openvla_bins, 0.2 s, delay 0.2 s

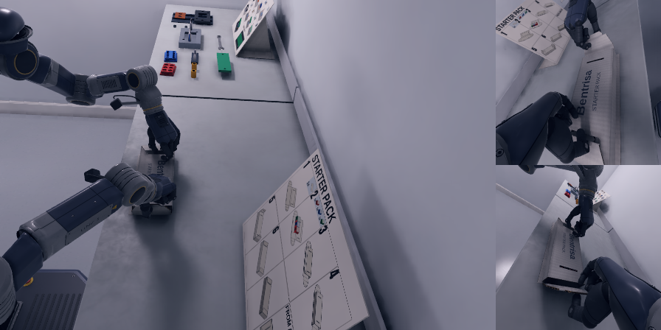R -238 108 1019, -7 71 70, 29 -66 70, 10, tips 17 29 106, 18 64 108, 6 43 74, -10 40 66, -22 39 60. L -265 -25 1212, -15 75 65, -69 -55 47, 12, tips 18 -28 106, 17 -66 108, 7 -43 74, -10 -40 66, -21 -39 60. Base. Camera 1634, 10 -78 -61

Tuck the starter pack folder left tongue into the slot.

127 138 127 128 115 118 1 129 131 126 129 124 126 128 127 127 128 128 126 129 129 127 127 128 128 134 124 134 32 128 128 128 128 128 128 128 128 128 128 128 128 128 128 128 128 128 128
